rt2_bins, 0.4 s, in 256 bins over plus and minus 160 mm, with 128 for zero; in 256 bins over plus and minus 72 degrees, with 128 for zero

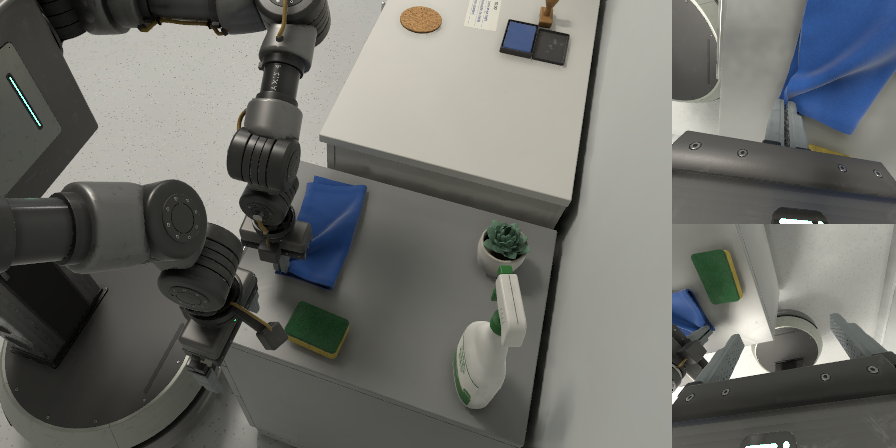R 511 -96 178, 0 0 -100, 0 -100 0, 110. L 478 119 25, 0 0 -100, 100 8 0, 3. Camera 740 -319 886, -19 53 -83, 94 34 0

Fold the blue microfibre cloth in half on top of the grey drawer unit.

0 128 128 128 128 128 128 0 128 128 128 128 128 128 201
